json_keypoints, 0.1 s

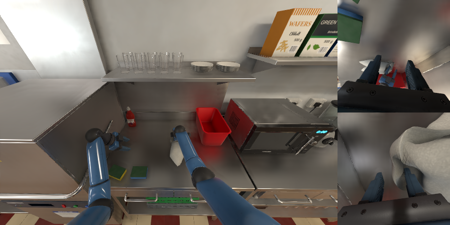R 783 -42 59, 55 12 -83, -82 -11 -56, 47. L 595 275 180, 40 -44 -80, 90 32 28, 56. Camera 119 1 774, 82 1 -58, 1 -100 0
{"right": {"points": [716.9, -56.4, 158.0, 810.2, -38.8, 77.4, 754.9, -46.0, 39.8]}, "left": {"points": [546.7, 327.5, 276.9, 629.4, 287.3, 191.0, 560.7, 262.8, 169.9]}}

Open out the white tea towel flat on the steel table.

{"right": {"points": [711.0, -58.4, 193.4, 804.5, -40.7, 113.0, 749.3, -48.0, 75.3]}, "left": {"points": [545.1, 322.6, 277.0, 627.8, 283.2, 190.7, 559.1, 258.9, 169.4]}}
